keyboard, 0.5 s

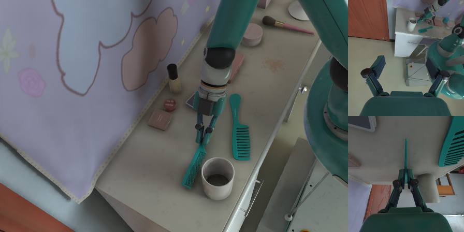R -5 760 413, -21 85 -48, 92 1 -39, 5. L 350 465 -42, -62 58 52, 53 -18 83, 96. Camera 796, -9 84 54, 99 11 0

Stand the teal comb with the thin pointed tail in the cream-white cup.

R> a16 r66 w12 i8 q11 j12 x5
